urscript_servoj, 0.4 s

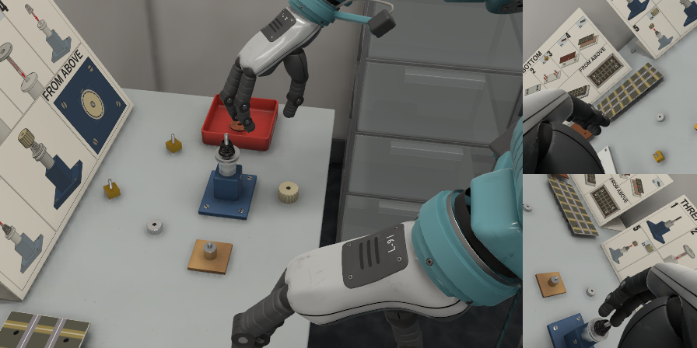R joints 17 44 -17 116 44 -72 6, 455 -261 150, 1 0 -100, 90 43 0, 44, tips 15 17 124, 24 76 126, 6 76 125. L joints 16 0 -23 139 -11 -115 16, 387 135 228, 0 0 -100, -100 0 0, 96, tips 15 12 123, 21 -106 124, 4 -106 125. Torso joints 367. Base. Camera 427 378 614, 4 -75 -66, -100 -7 1
servoj([0.3018, 0.7614, -0.3013, 2.0308, 0.7670, -1.2507, 0.1073]) # right
rq_move(139) # right
set_thumb([0.015, 0.017, 0.124]) # right
set_index([0.024, 0.076, 0.126]) # right
set_middle([0.006, 0.076, 0.125]) # right
servoj([0.2848, -0.0073, -0.3929, 2.4275, -0.1885, -2.0089, 0.2749]) # left
rq_move(0) # left
set_thumb([0.015, 0.012, 0.123]) # left
set_index([0.021, -0.106, 0.124]) # left
set_middle([0.004, -0.106, 0.125]) # left
set_torso([0.367])
set_base([0.000, 0.000, 0.0000])

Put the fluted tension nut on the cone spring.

servoj([0.2141, 0.8523, -0.3106, 1.9903, 0.9990, -1.1075, -0.2195]) # right
rq_move(138) # right
set_base([0.000, 0.000, 0.0003])
